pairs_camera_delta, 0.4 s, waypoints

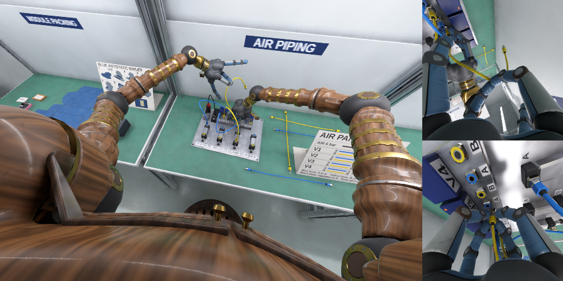R 160 -163 1010, -29 30 91, -95 4 -32, 23, tips 0 -21 178, 21 0 179, 0 21 179, -21 0 179. L 119 -350 855, 80 23 56, -22 -75 62, 0, tips 0 8 163, 116 0 177, -2 -9 164, -129 0 171. Base. Camera 871, 0 -50 -86

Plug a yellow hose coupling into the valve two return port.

R: position x=+22 y=-11 z=-26 rotation rx=+0.0 ry=+0.0 rz=+0.0 thumb thumb_x=+0 thumb_y=-1 thumb_z=+0 index index_x=+0 index_y=+0 index_z=+0 middle middle_x=+0 middle_y=+0 middle_z=+0 ring ring_x=+0 ring_y=+0 ring_z=+0 | L: position x=+0 y=+0 z=+0 thumb thumb_x=+0 thumb_y=-18 thumb_z=-17 index index_x=+1 index_y=+0 index_z=+0 middle middle_x=+1 middle_y=+28 middle_z=-27 ring ring_x=+0 ring_y=+0 ring_z=+0 | base forward=+0 left=+0 turn_left=+0.0
